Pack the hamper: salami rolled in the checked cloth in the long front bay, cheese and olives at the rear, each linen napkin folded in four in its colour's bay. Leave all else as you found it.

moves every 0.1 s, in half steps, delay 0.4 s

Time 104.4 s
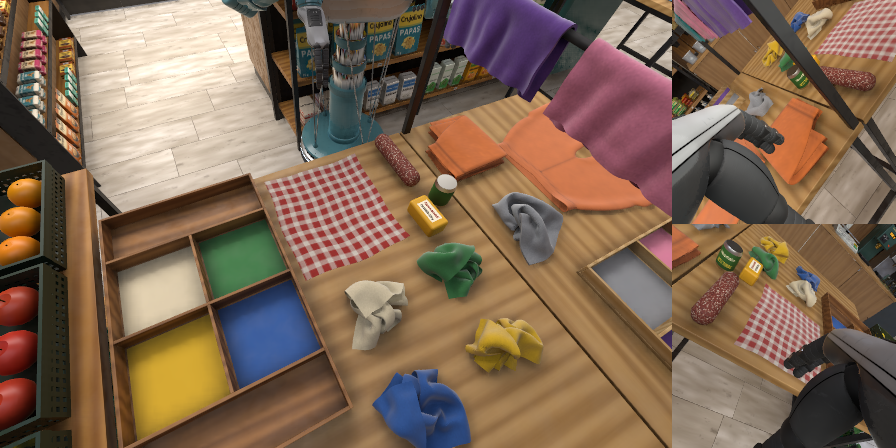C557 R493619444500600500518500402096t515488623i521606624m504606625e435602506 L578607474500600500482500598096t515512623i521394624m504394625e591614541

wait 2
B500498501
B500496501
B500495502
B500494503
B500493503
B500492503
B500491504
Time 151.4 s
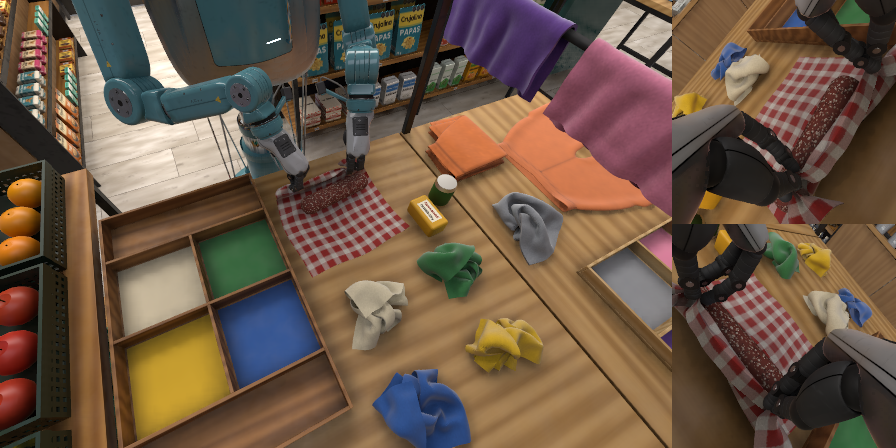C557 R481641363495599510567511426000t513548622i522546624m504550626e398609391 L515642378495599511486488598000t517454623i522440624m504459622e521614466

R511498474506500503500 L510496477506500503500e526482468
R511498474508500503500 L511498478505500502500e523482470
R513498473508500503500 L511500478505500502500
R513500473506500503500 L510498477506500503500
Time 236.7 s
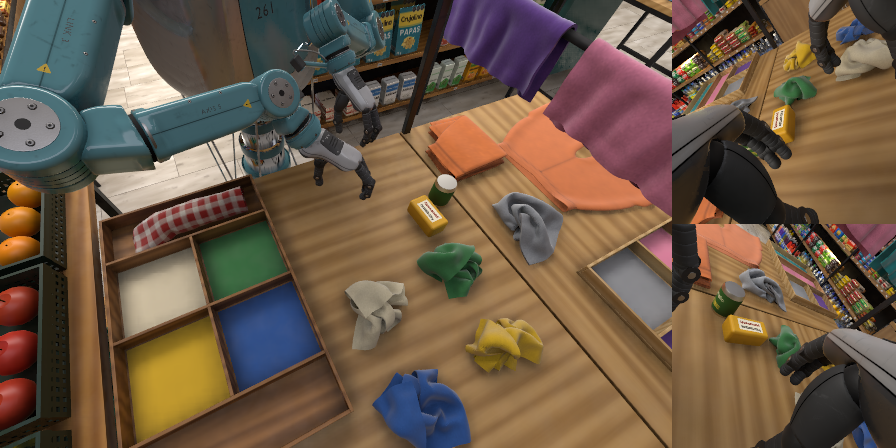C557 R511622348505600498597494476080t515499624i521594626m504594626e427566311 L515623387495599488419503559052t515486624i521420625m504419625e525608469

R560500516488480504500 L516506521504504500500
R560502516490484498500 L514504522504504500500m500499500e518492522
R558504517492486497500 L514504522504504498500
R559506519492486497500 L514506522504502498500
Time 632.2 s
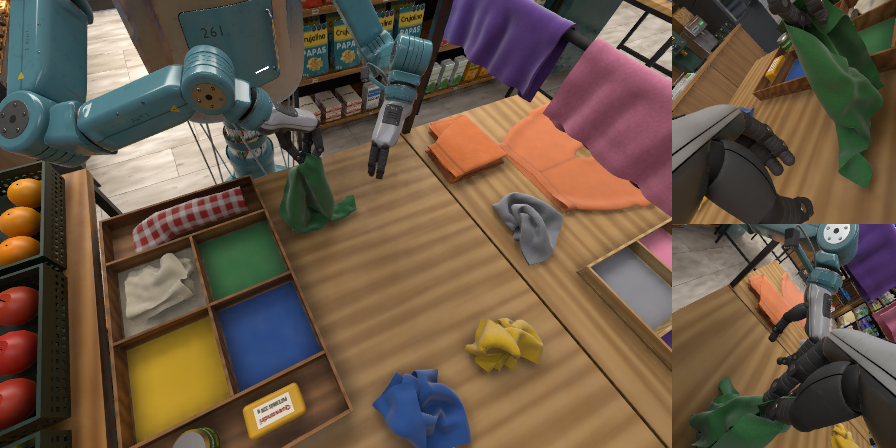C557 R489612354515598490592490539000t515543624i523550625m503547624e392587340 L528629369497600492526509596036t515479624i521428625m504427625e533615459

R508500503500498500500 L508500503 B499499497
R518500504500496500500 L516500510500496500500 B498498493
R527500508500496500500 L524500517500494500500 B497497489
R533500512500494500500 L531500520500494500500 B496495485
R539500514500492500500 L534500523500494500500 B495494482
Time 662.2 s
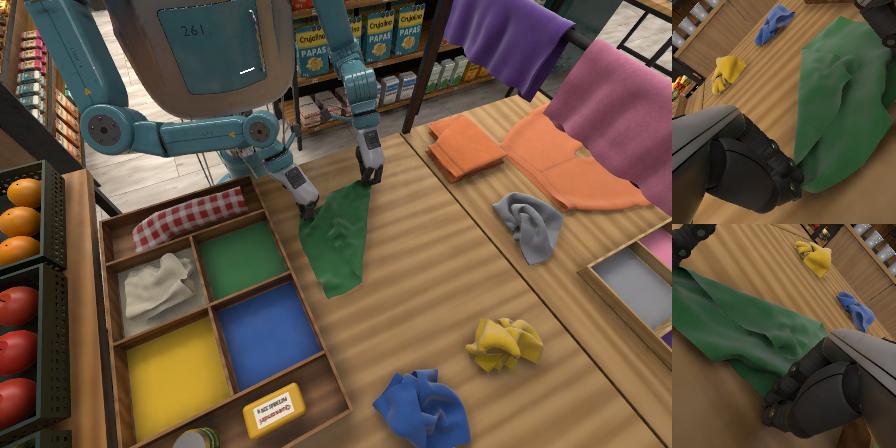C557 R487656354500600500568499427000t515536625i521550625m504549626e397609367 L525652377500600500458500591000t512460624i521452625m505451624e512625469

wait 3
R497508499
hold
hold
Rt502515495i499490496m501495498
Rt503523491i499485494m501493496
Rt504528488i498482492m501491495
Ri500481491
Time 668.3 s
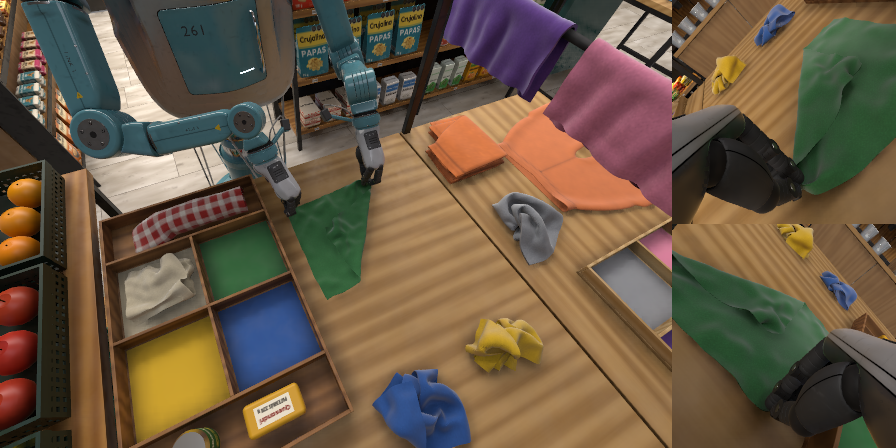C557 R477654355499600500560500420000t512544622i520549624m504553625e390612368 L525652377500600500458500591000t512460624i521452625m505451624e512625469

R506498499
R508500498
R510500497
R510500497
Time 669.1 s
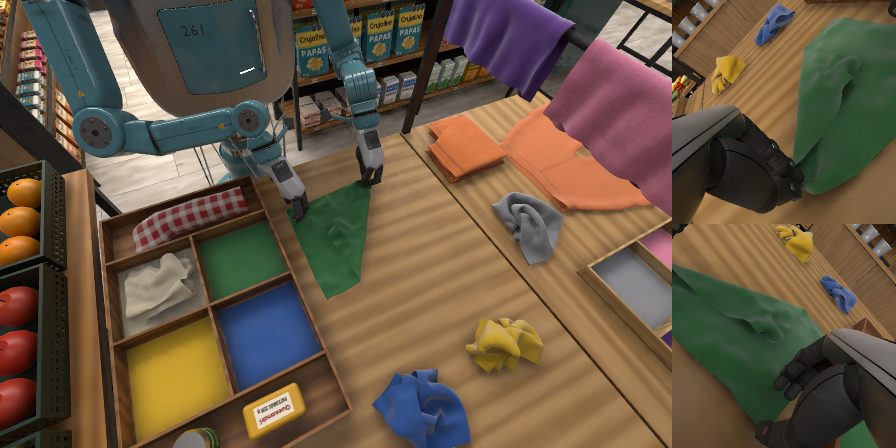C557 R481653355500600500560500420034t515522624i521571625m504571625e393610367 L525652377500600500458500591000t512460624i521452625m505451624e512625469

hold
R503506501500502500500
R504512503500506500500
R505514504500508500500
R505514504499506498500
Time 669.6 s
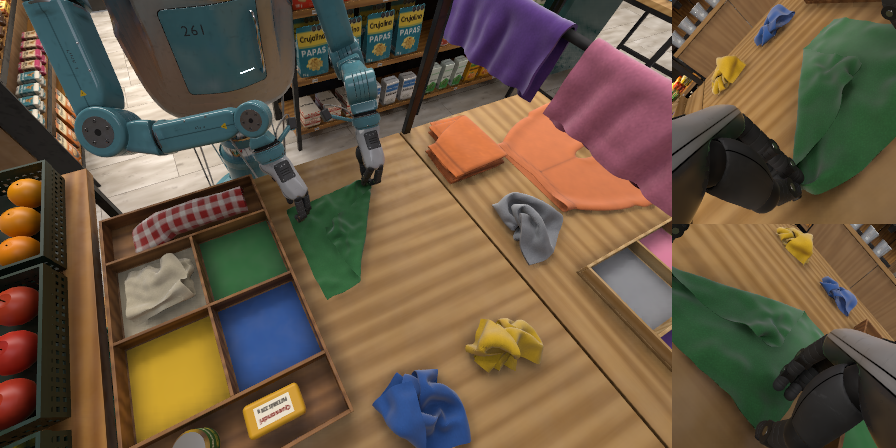C557 R481652354500600500560500420034t515522624i521571625m504571625e393610367 L525652377500600500458500591000t512460624i521452625m505451624e512625469

hold
hold
hold
hold
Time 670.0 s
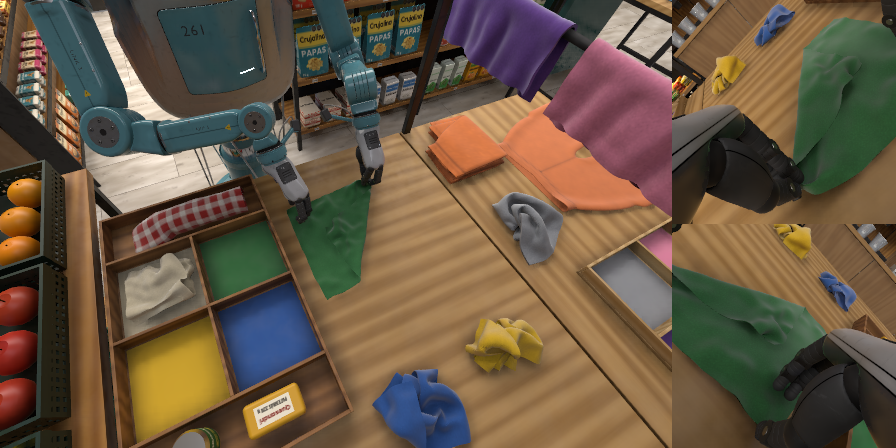C557 R482655355500600500556500417034t515522624i521571625m504571625e395611369 L525652377500600500458500591000t512460624i521452625m505451624e512625469

hold
R500502500
R500504500
R500504500
R500504500
hold
R500502500
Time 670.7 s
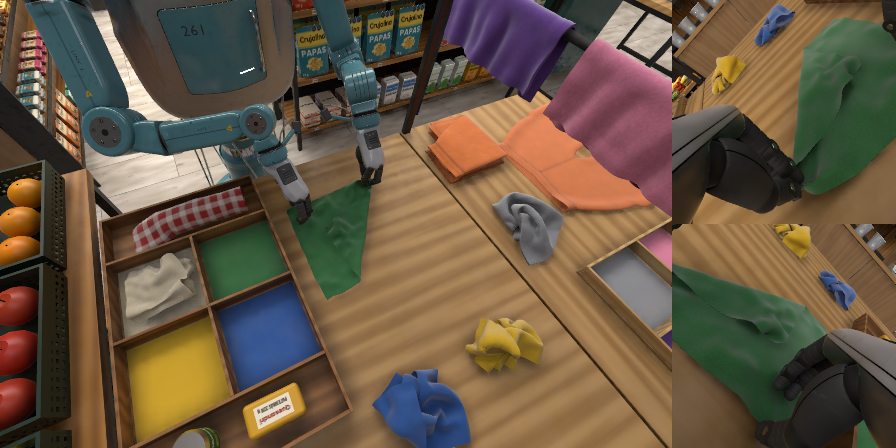C557 R482656355500600500556500417034t515522624i521571625m504571625e395611369 L525652377500600500458500591000t512460624i521452625m505451624e512625469

R500504500
hold
R498504501
hold
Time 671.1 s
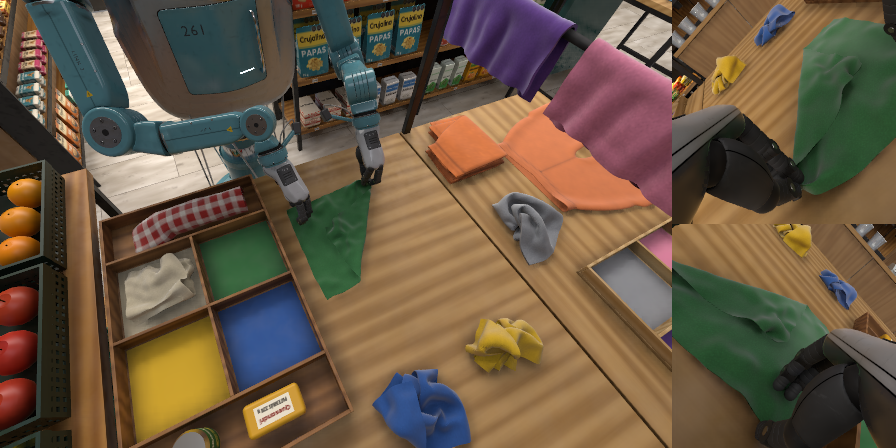C557 R482657355500600500556500417034t515522624i521571625m504571625e395612369 L525652377500600500458500591000t512460624i521452625m505451624e512625469

R500506500
Rm501500500
Ri501501500
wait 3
Rt501501500
hold
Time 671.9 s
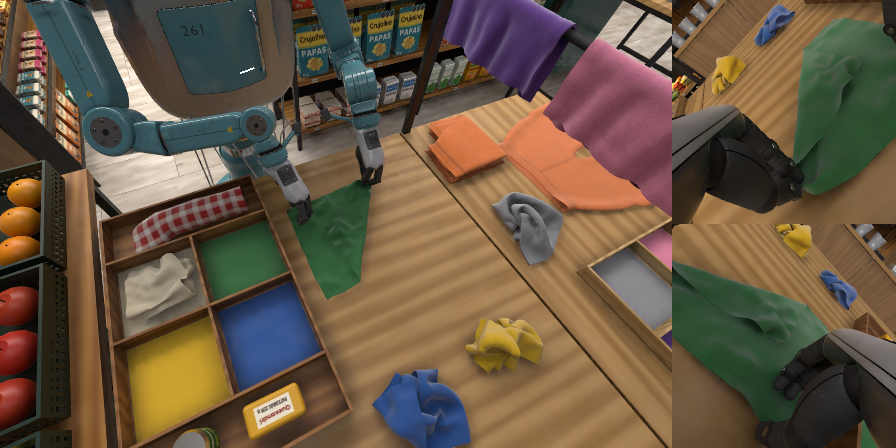C557 R482657355501600500556499417034t515522624i522571625m504571625e395612369 L525652377500600500458500591000t512460624i521452625m505451624e512625469

Rm499501501
hold
hold
hold
Rt502501500i499500500
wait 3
Rm500500501
Rt500505500i500496500m500495500
hold
Ri500495500m500495500
R497506499t500505500i500495500m500495500
Ri500495500m500495500
Rt500505500i500495500m500495500
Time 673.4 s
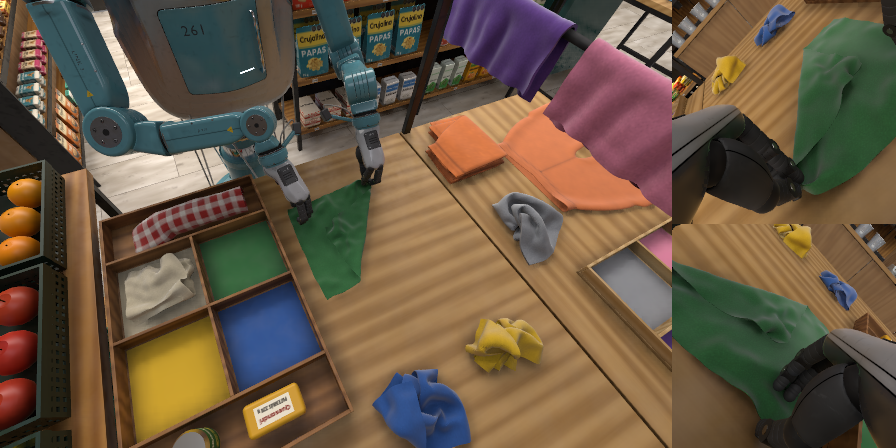C557 R483657355501600500556499417029t516524624i521569625m504567625e395612369 L525652377500600500458500591000t512460624i521452625m505451624e512625469

Rt500506500i500495500m500495500
Rt500507499i500495500m500495500
R498504496t500508499i500495500m500495500
Rt500508499i500495500m500495500
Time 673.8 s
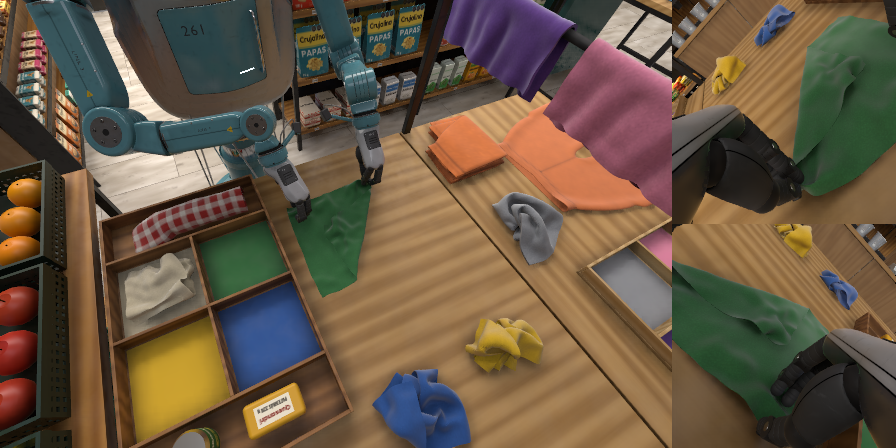C557 R482657355501600500556500417021t516526625i521563625m504562625e395612369 L525652377500600500458500591000t512460624i521452625m505451624e512625469

R499504498i500495500m500495500
Rt500504500i500495500m500495500
R498506501t500504500i500494500m500495500
Rt499504500i500494499m500495500
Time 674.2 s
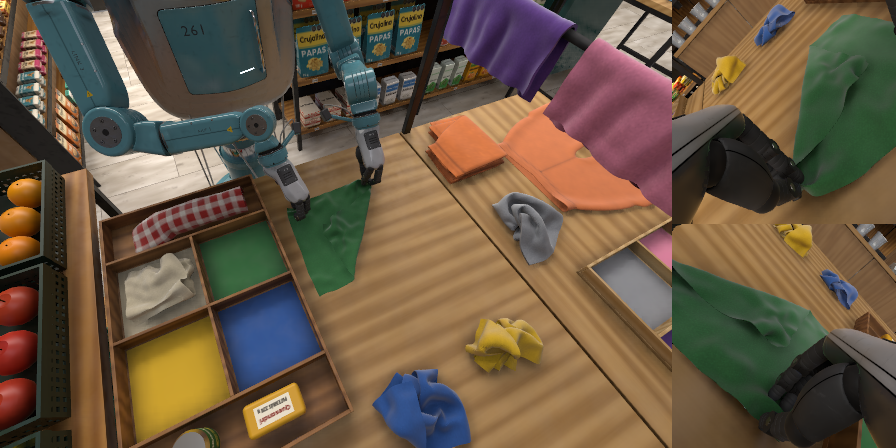C557 R482657355501600500556500417008t516533624i521557625m504555625e395612369 L525652377500600500458500591000t512460624i521452625m505451624e512625469

Rt499505500i500494499m500496500
R498508501t500506500
Rt500505499
Rt501510497i500494498m501496498
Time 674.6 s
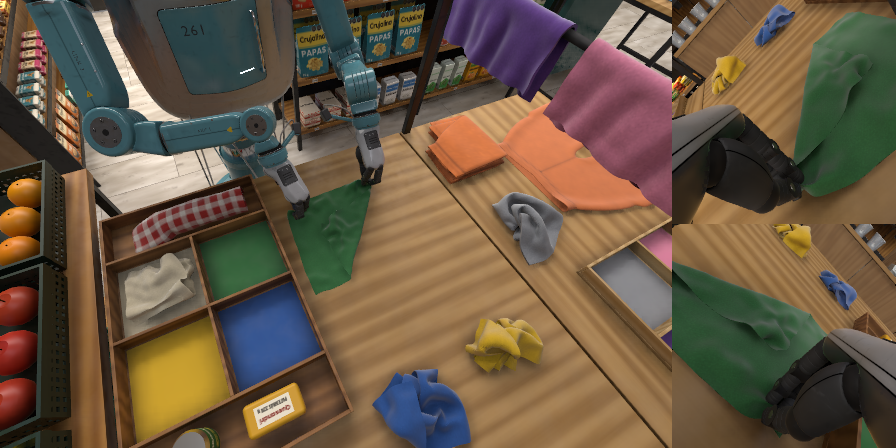C557 R482657355501600500556499417000t515536625i521551626m504550626e395612369 L525652377500600500458500591000t512460624i521452625m505451624e512625469

Rt501514495i499491496m501495497
hold
hold
hold
Rt502520493i498487495m500493497
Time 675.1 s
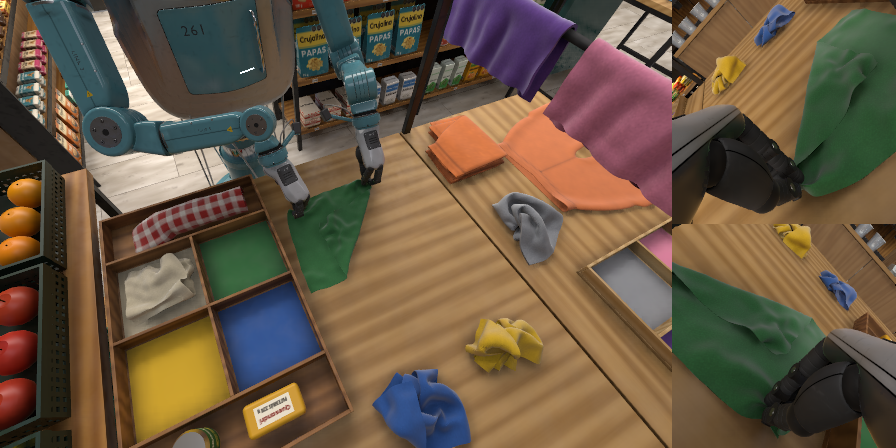C557 R483656355501600500556499417000t515537625i522549625m504548626e395612369 L525652377500600500458500591000t512460624i521452625m505451624e512625469

Rt503528488i498481491m501490495
Rt504529488
Rt504529487i500481491 L500500500
hold
hold
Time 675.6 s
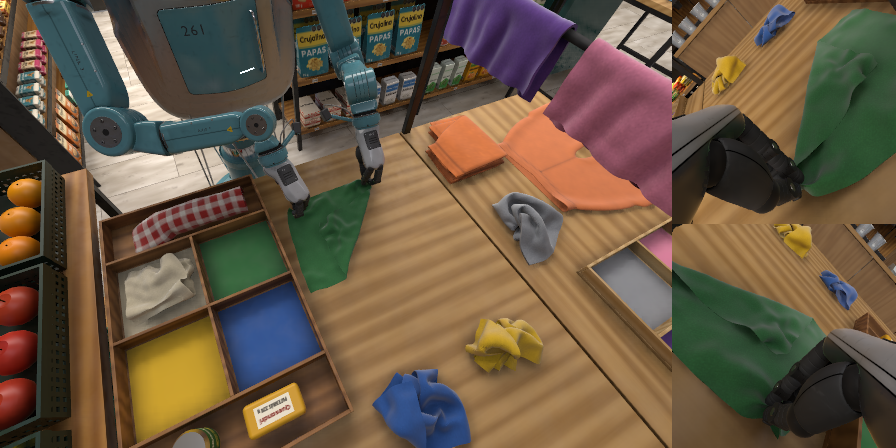C557 R483657355501600500556499417000t514537625i520549625m503547625e395612369 L525652377500600500458500591000t512460624i521452625m505451624e512625469

R497508499
hold
hold
Le488504499
Le468512494
Le452518489
Le448516487
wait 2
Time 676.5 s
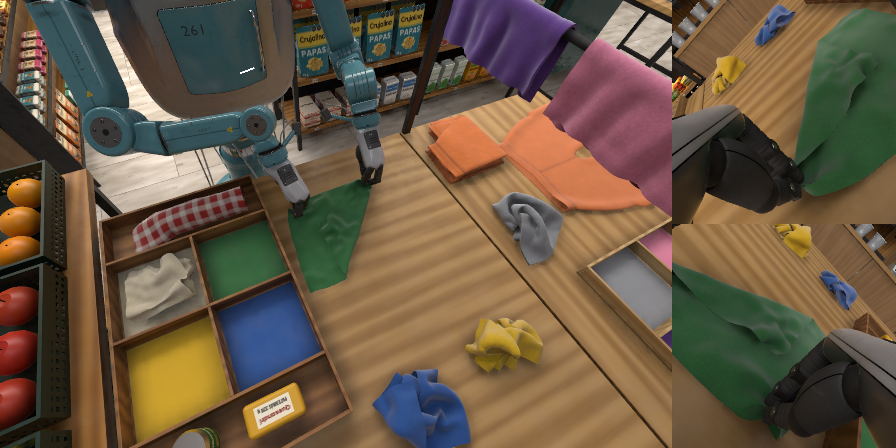C557 R483657355501600500556499417000t515538625i520548625m503546625e395612369 L525652377500600500458500591000t512460624i521452625m505451624e509626468

hold
hold
R497506499
R498498496 L502492495
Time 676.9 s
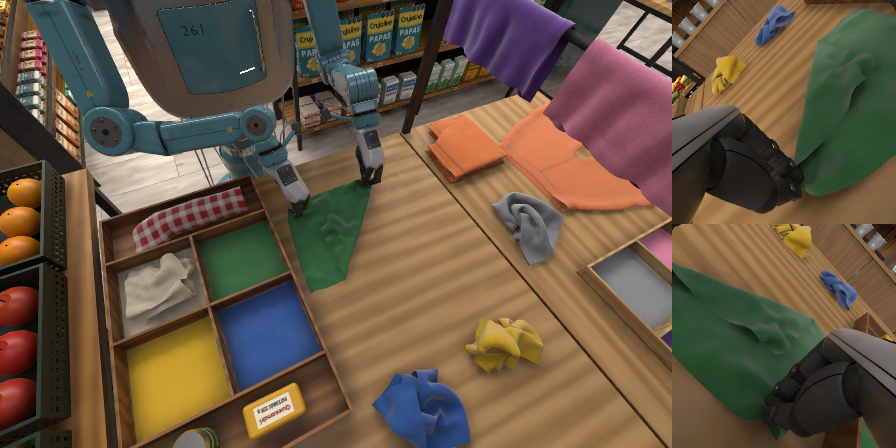C557 R483657355501600500556499417000t515538625i520548625m503546625e395612369 L525652377500600500458500591000t512460624i521452625m505451624e503628466

R498486492498500501500 L503480492497502499500
R499470489 L502468487497504499500
R502456487497498499500i498482491 L502460483497506499500e509498475
R503452485497498499500 L503456480496506497500
R502452483497498499500 L503458480496506497500
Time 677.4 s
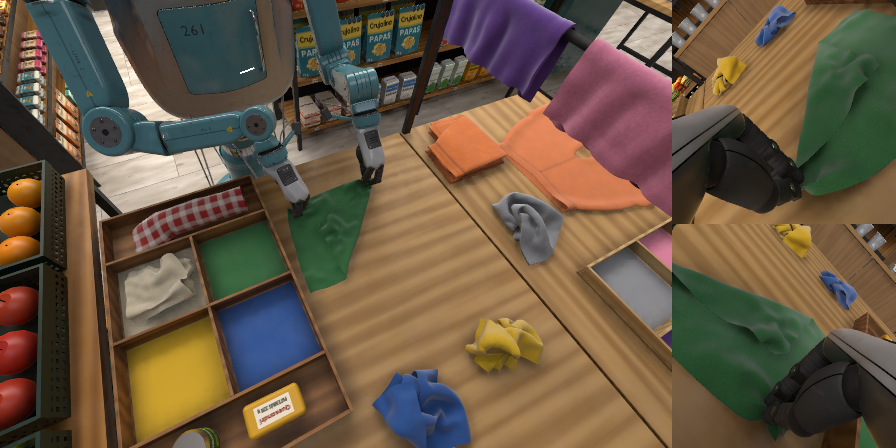C557 R482655354500600499556499417000t515538625i520548625m504546625e395611369 L525650376500600499459501591000t512460624i521452625m505451624e503628465

R502454483497498499500 L503458480497506499500
R502454483497498499500 L505458479497506499500
R503454480497498499500 L506458477497506499500
R503454480497498499500e505478479 L504458478497506499500
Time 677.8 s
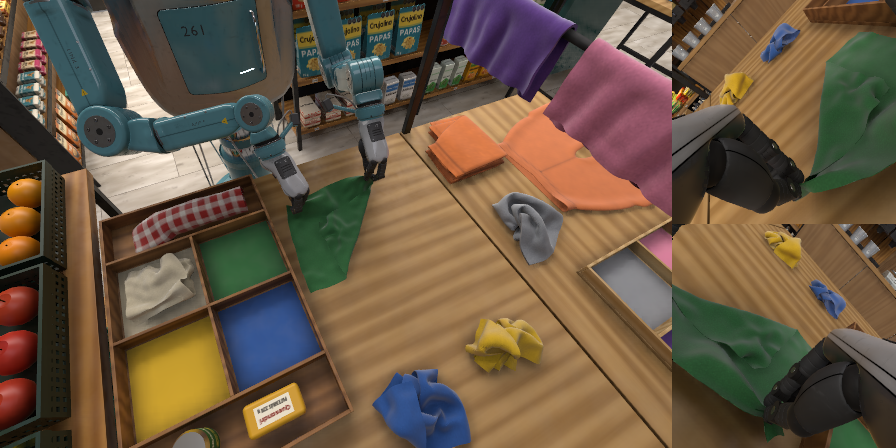C557 R483646351501600498557497418000t515539625i521547625m504546625e395608366 L526641372502600497463504593000t512460624i521452625m505451624e506627460

R505456479497498499500e505476479 L506458477497506499500
R505456479496498497500 L506460477496506500500
R507456478 L506460477495506498500
R506456477496498497500 L506460477496506497500
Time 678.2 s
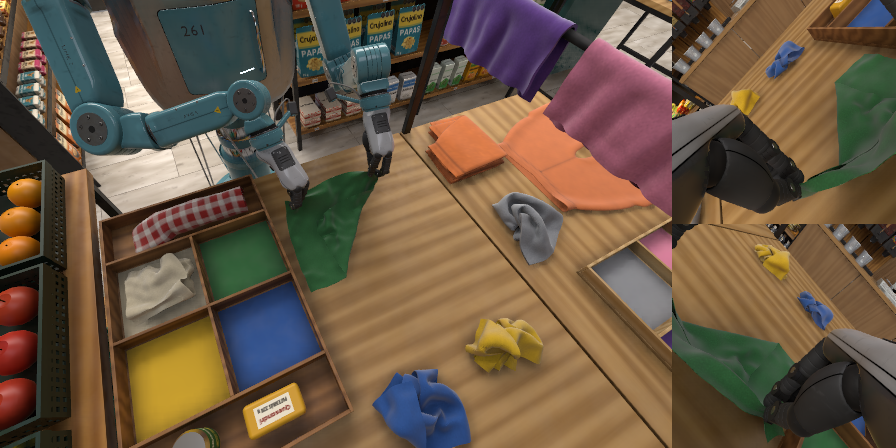C557 R483636347502600496559495419000t515539625i522547625m504546625e396604362 L527632367502600495467506594000t512460624i521452625m505451624e510625453

R506458477 L508460476497506499500
R507458474496498497500 L508460476497508499500
R508456476 L508460476496508500500
R508456476496498497500 L508460476496506500500
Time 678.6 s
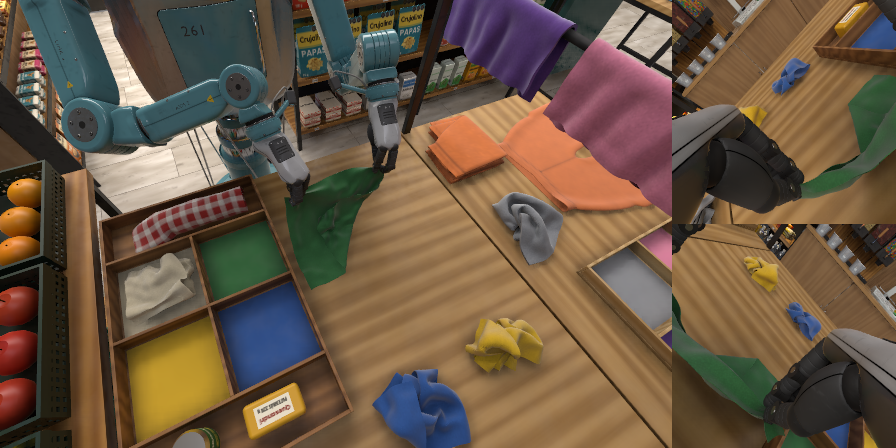C557 R485627343504600494559493420000t515539625i522547625m504546625e397601359 L528624363503600492471509595000t512460624i521452625m505451624e512623447

R509456477496498497500 L507460478497506499500
R507458478498498496500 L507460478496506497500
R506456477498498496500 L507458478495506498500
R506458477496498497500e505470484 L507458478496506500500
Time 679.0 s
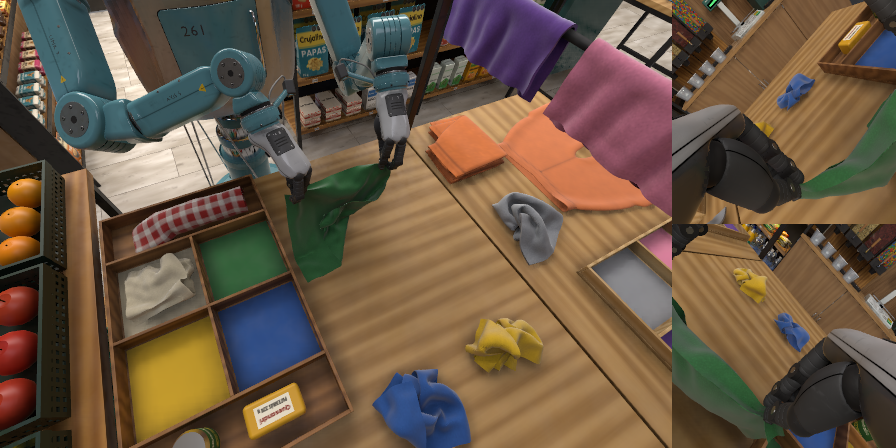C557 R486617337506599491561489421000t515539625i522547625m504546625e399595356 L530615357502599489476512597000t512460624i521452625m505451624e517617438

R509456477496498497500 L507458478497506499500
R507456478496498497500 L507458478497508499500
R507456478 L507458478496508500500
R507458478497498499500 L508458480496506500500
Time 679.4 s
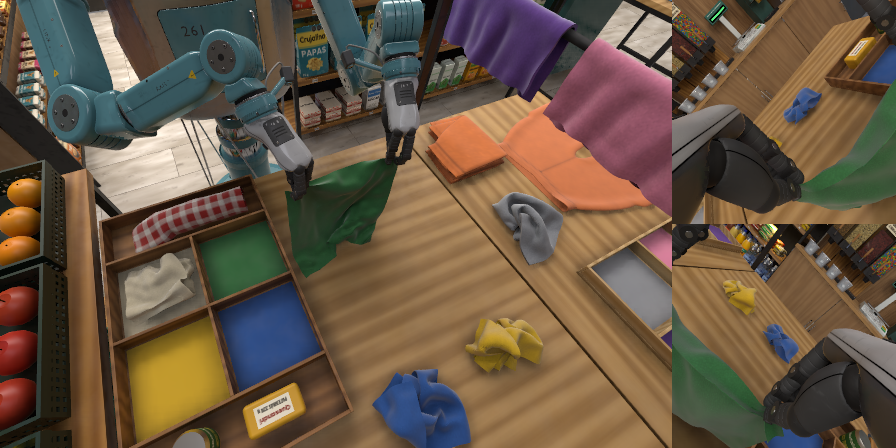C557 R488607332508599489562487422000t515539625i522547625m504546625e401590353 L531606352503599486481514597000t512460624i521452625m505451624e520612432

R507464483 L505466484497504499500
R504476487499498498500 L503476489497504499500
R502488495 L502488495
R499496498
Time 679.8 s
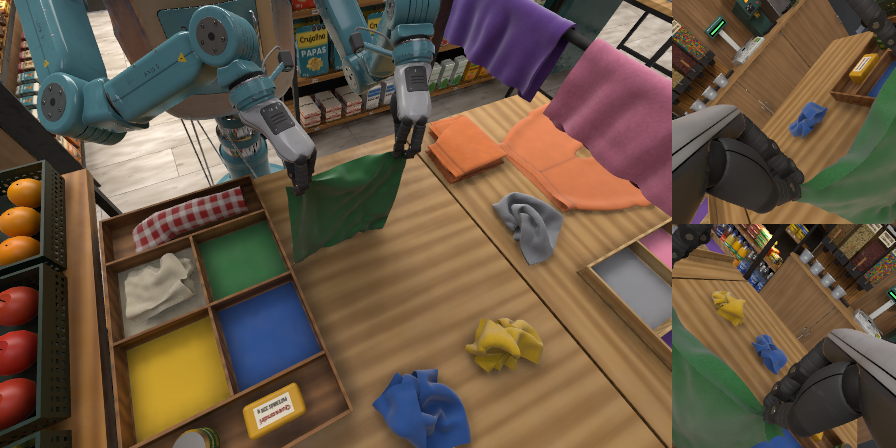C557 R489599328509599488562485423000t515539625i521547625m504546625e402586351 L533598348502599484486516598000t512460624i521453625m505451624e522608427

hold
hold
hold
hold
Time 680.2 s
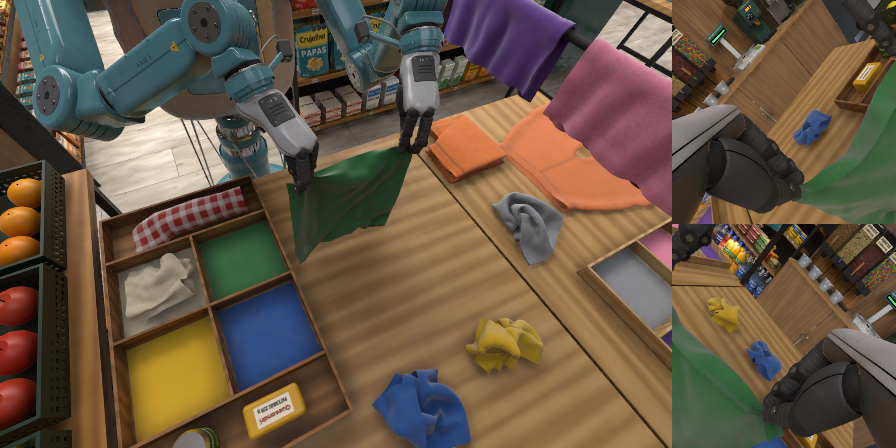C557 R490595326510599487563484424000t515539625i521547625m504546625e403582350 L533593346502598482488518598000t512460624i521453625m505451624e524604424

hold
hold
hold
hold
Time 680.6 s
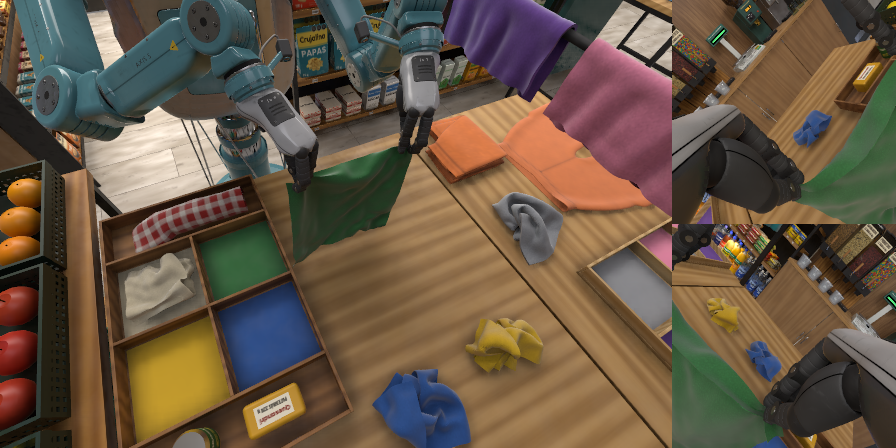C557 R490594326510599487563484424000t515539625i521547625m504546625e403582350 L533593346502598482488518598000t512460624i521453625m505451624e524604424

hold
hold
hold
hold
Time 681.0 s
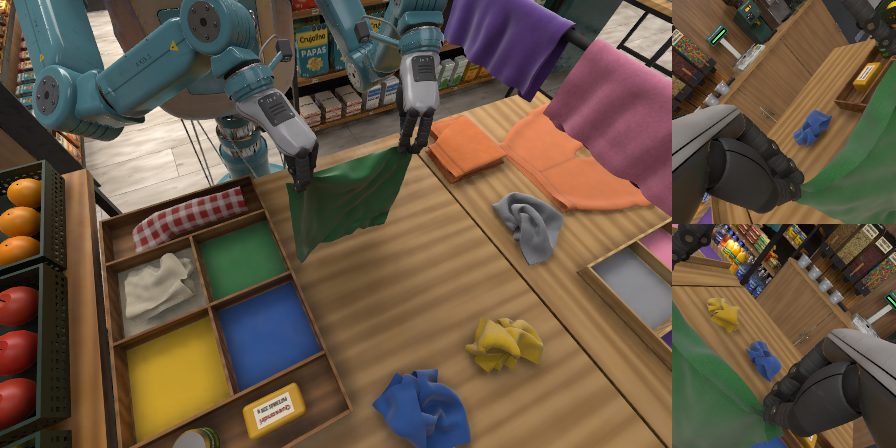C557 R490594326510599487563484424000t515539625i521547625m504546625e403582350 L533593346502598482488518598000t512460624i521453625m505451624e524604424

hold
hold
hold
hold
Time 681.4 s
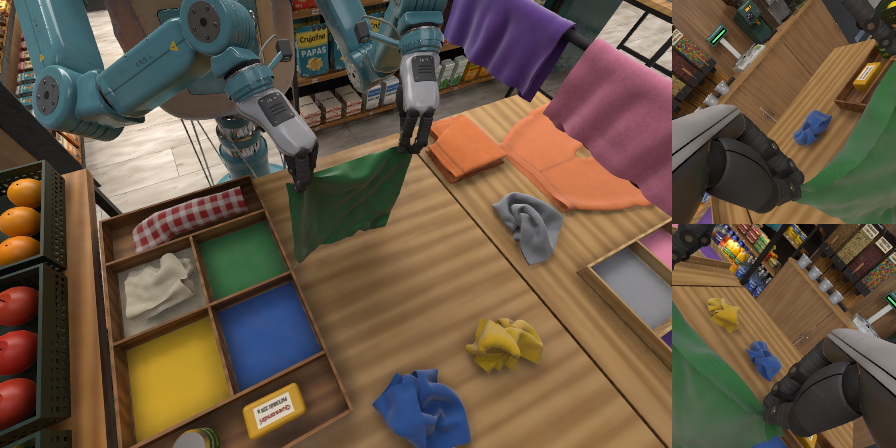C557 R490594326510599487563484424000t515539625i521547625m504546625e403582350 L533593346502598482488518598000t512460624i521453625m505451624e524604424

hold
hold
hold
hold
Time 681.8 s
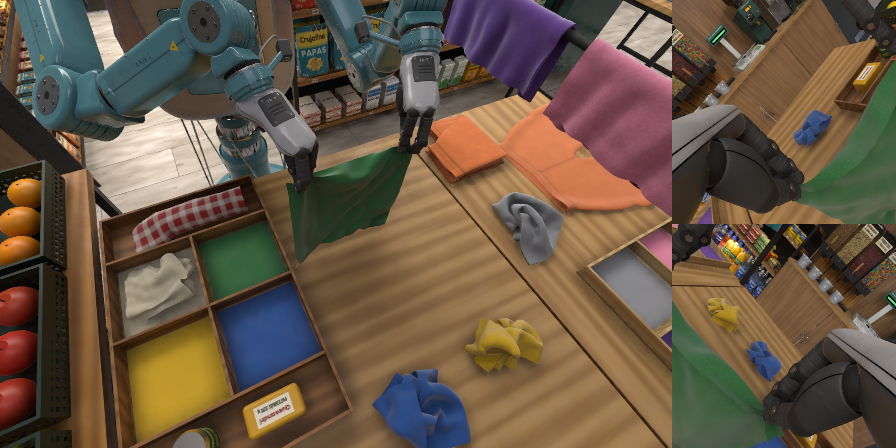C557 R490594326510599487563484424000t515539625i521547625m504546625e403582350 L533593346502598482488518598000t512460624i521453625m505451624e524604424

hold
hold
hold
R507500501 L508500503
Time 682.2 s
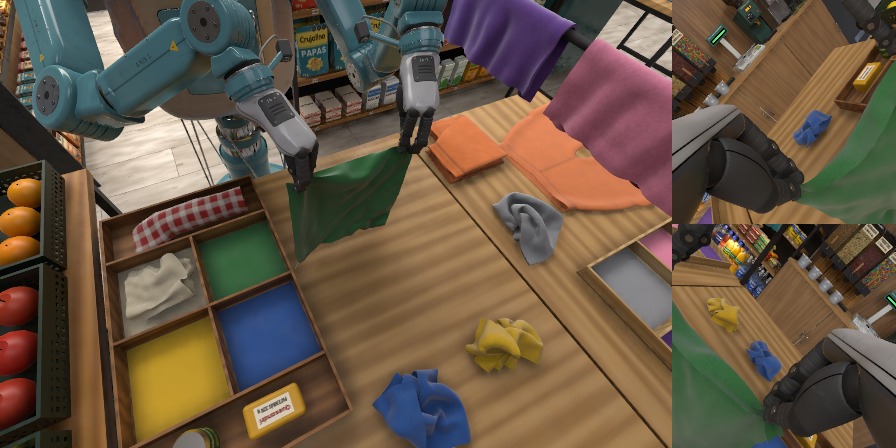C557 R490594326510599487563484424000t515539625i521547625m504546625e403582350 L533593346502598482488518598000t512460624i521453625m505451624e524604424

R513502504 L516500505
R519504510499500498500 L524502508
R520506512 L528502510
R514508509 L524502512503500501500
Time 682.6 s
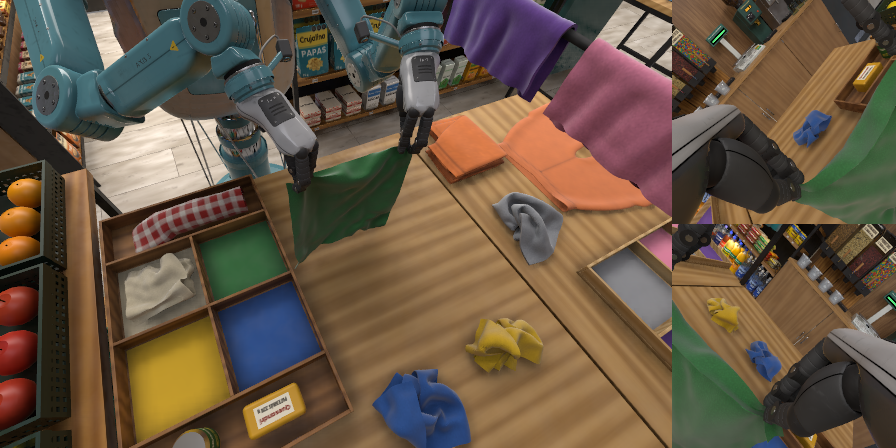C557 R491595326510599487563484424000t515539625i521547625m504546625e404582350 L534593346502598482488518598000t512460624i521453625m505451624e524604424

R508510507 L517502511
R502512508 L507506510
R498514510 L501510511500498500500
R497518508 L498516510502496499500
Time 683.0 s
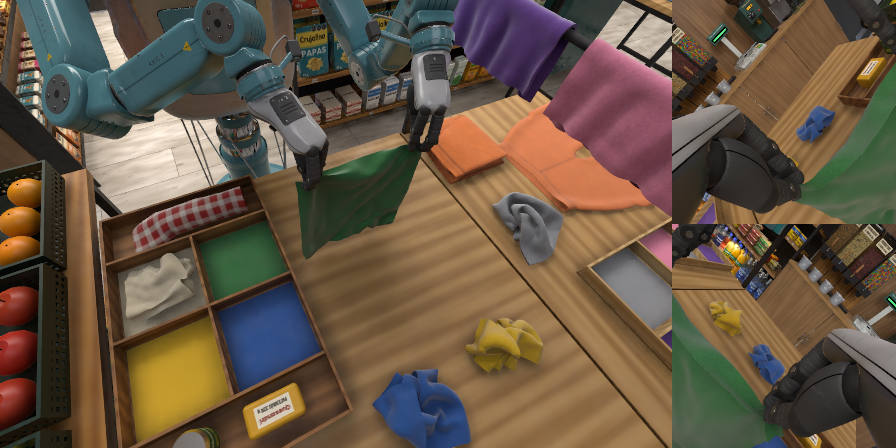C557 R494595327511599487563483424000t515539625i521547625m504546625e406582351 L538594348502598482488518598000t512460624i521453625m505451624e526604426

R499522507501502502500 L498522510
R497526508 L498528510502498499500
R498526510 L498530510501496502500
R497522508 L497526508
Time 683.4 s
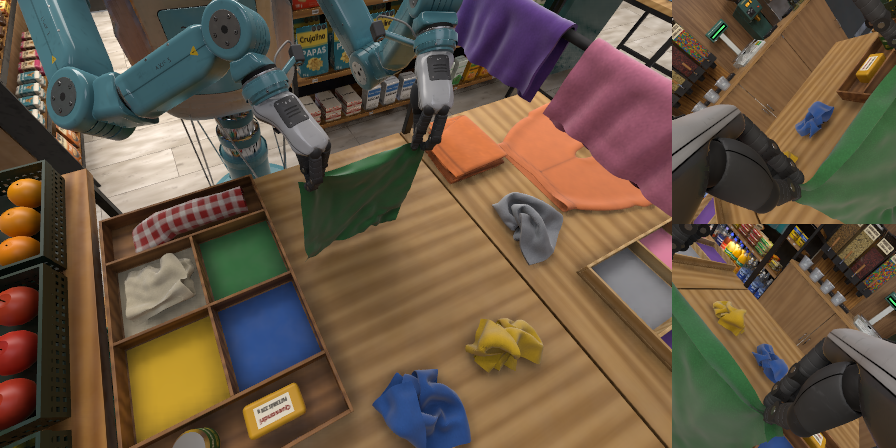C557 R494599329511599487563483424000t515539625i521547625m504546625e406585353 L540596350502599484487516598000t512460624i521453625m505451624e526605428

R498518505 L498518505
R498510501502502499500 L500510504
R500502500
L500502500
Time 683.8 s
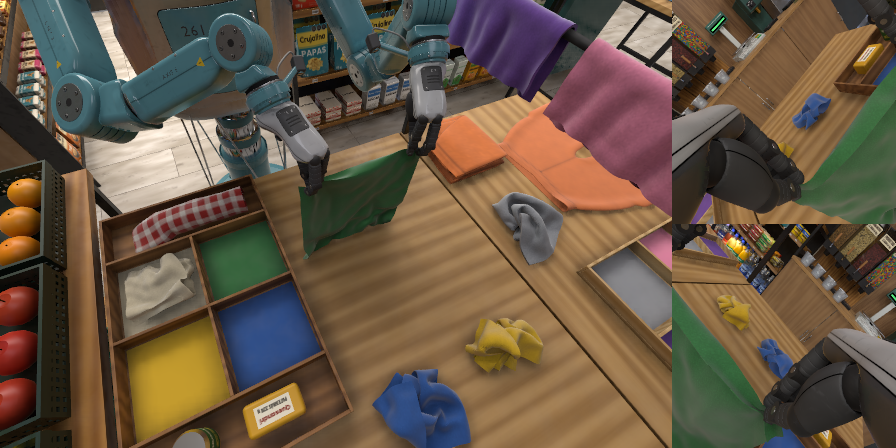C557 R494604331510599487562484424000t515539625i521547625m504546625e405588354 L539602352502599485485515598000t512460624i521453625m505451624e525609432

hold
R500500500
hold
hold
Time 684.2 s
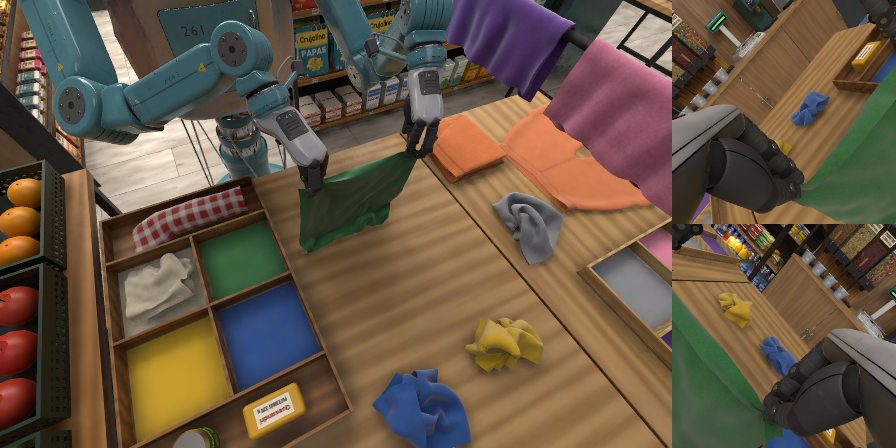C557 R494605332510599488562484423000t515539625i521547625m504546625e405588354 L539603353502599485485516598000t512460624i521453625m505451624e524610433

hold
hold
hold
hold
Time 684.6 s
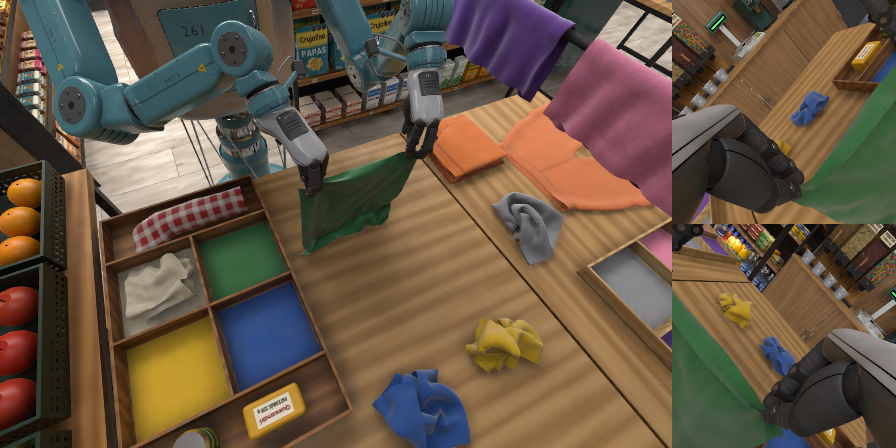C557 R494605332510599488562484423000t515539625i521547625m504546625e405588354 L539603353502599485485515598000t512460624i521453625m505451624e524610433

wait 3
R497504504 L498504505502498499500
R494510510501500502500 L495510512
R491516518 L491516518502498499500
R491520523501500502500 L491518521502496499500e486518516
R490520523502500504500 L490520523503496501500
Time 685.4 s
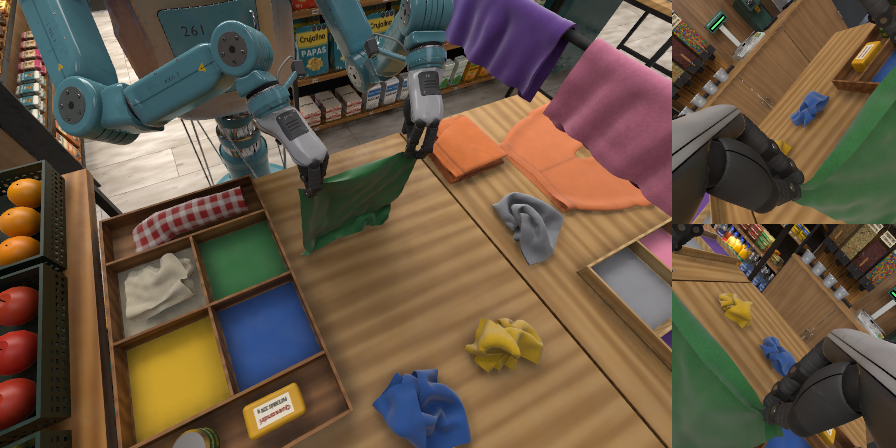C557 R494605332510599488562484423000t515539625i521547625m504546625e405589354 L539603353502599485485515598000t512460624i521453625m505451624e524610433

R487520523502502504500 L487520523503498501500
R488522524504502503500e490510503 L490520523503496501500
R490520523 L490522523504496500500
R490520523504500503500 L488520524504496500500
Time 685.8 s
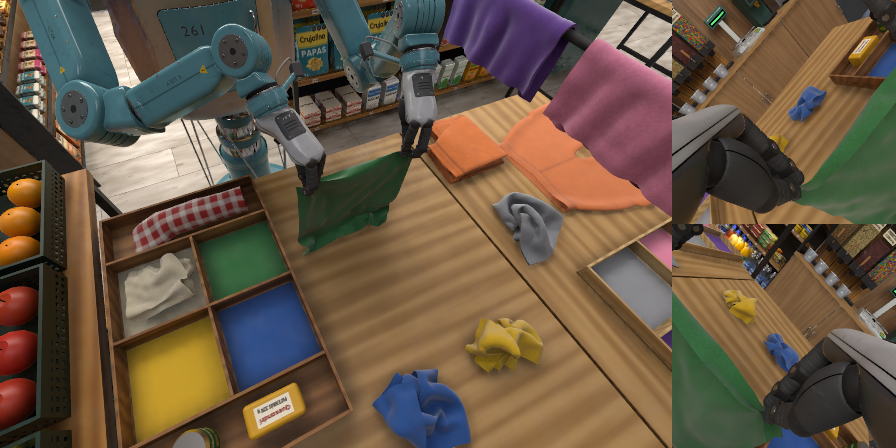C557 R492609336509599488562485423000t515539625i521547625m504546625e404591355 L537607357503599486482514597000t512460624i521453625m505451624e522614437

R489520526 L488520524
R489520526502502504500 L491520525503496501500
R488518524 L491520525503496501500
R488520524503500501500 L488518524503498501500
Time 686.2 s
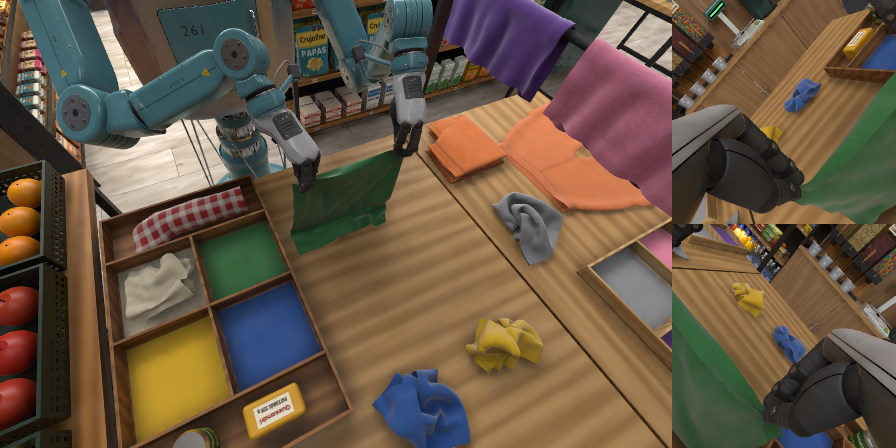C557 R489613341507599490562488422000t515539625i521547625m504546625e402594356 L535611362503599489480512597000t512460624i521453625m505451624e520617441

R488520524503500501500 L488518524503498501500
R488518524504502503500 L488518524503498501500
R489518526 L489520526504498500500
R489518526 L489518526504498500500
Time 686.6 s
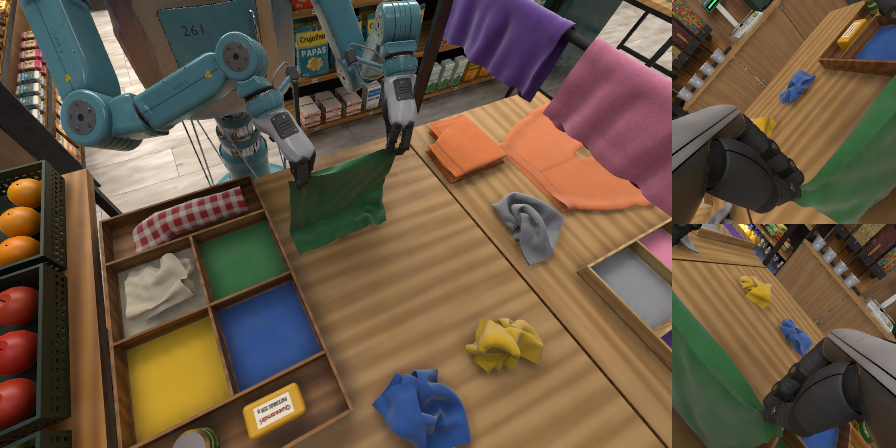C557 R487618346506599492561490422000t515539625i521547625m504546625e400598358 L533616368503600490477510597000t512460624i521453625m505451624e518620447

R489518526502500504500 L488518524503498501500
R488518524504502503500 L488518524503498501500
R488516524504502503500 L488516524503498501500
R491514521 L491514521
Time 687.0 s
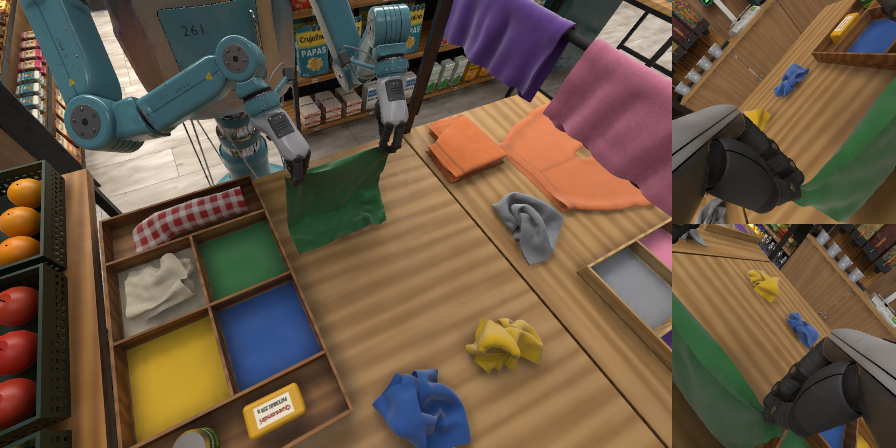C557 R484622352505600493561492421000t515539625i522547625m504546625e399601360 L530620373503600493476508597000t512460624i521453625m505451624e516622452

R494510514 L492510515503500501500
R497506508
L499502503
hold
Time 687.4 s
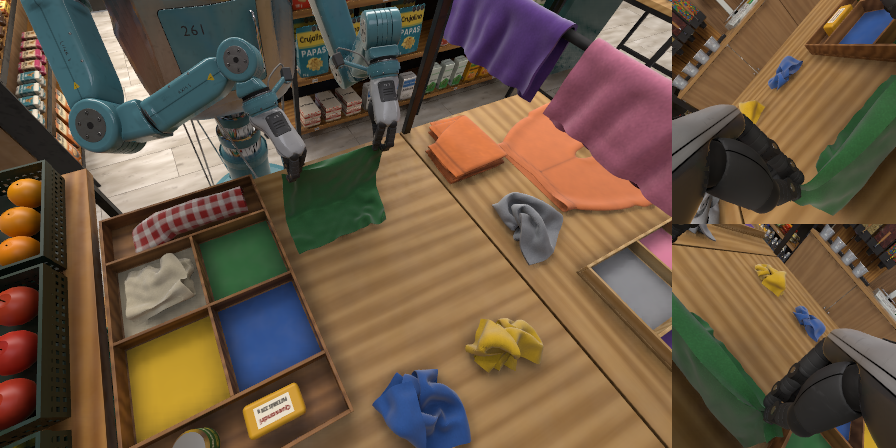C557 R482625357503600495560494420000t515539625i522547625m504546625e398603361 L528623378502600494475506597000t512460624i521453625m505451624e514624457

hold
hold
R499506498 L500506496500498500500
R500514496502502499500 L501514493
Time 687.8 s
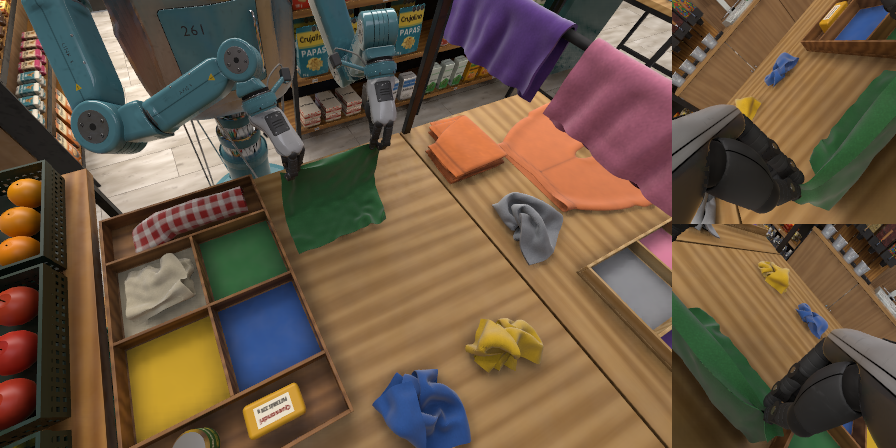C557 R481626359502600495560495420000t515539625i522547625m504546625e398604362 L527624380502600495475505597000t512460624i521453625m505451624e513624459

R500524491503502501500 L501524488501498502500
R501526488503502501500e492502497 L503528485501498502500
R502526486 L503526480501498502500
R502524483502502499500 L504522478503498501500
R503520480503502501500 L507518474
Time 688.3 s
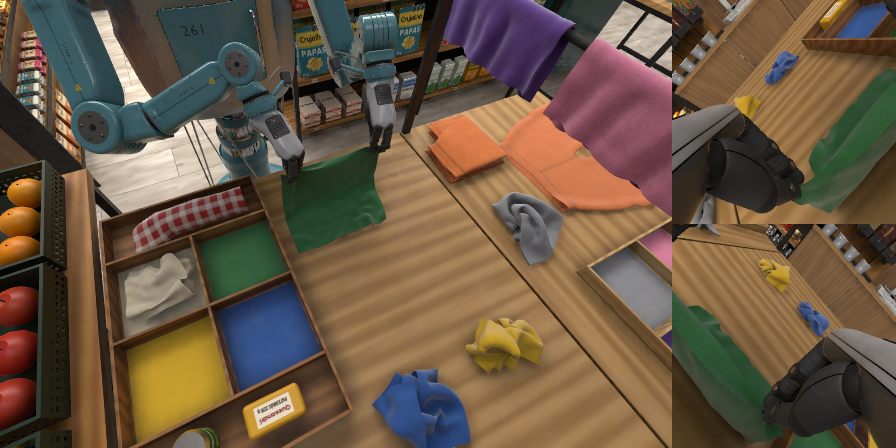C557 R481629358502600496560496420000t515539625i522547625m504546625e397605363 L527627379501600496473504596000t512460624i521453625m505451624e512625459

R506516477503502501500 L508516473503498501500
R508514473501502502500 L510516472
R510514472501502502500 L511516469503498501500
R510514472503502501500 L511516469
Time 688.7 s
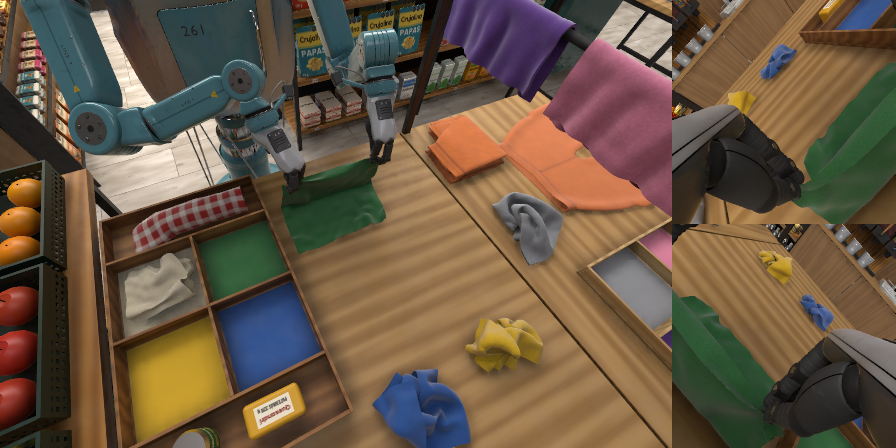C557 R481634354502600498559497419000t515539625i522547625m504546625e396605363 L528632374501600497472503596000t512460624i521453625m505451625e511625457

R511514474 L510516472
R509516475 L509520475500498500500
R508518476 L509522475
R509520477 L509522475
